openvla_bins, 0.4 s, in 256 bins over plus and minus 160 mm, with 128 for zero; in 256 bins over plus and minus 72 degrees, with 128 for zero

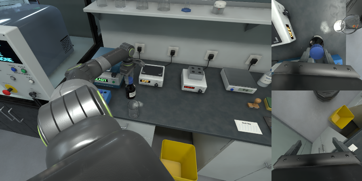R 621 331 400, 0 70 72, -54 -60 59, 110. L -40 -68 878, 3 69 72, -49 64 -59, 45. Camera 738, 0 -69 -72

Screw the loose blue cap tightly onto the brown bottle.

128 127 128 128 128 128 255 127 128 128 127 139 141 82
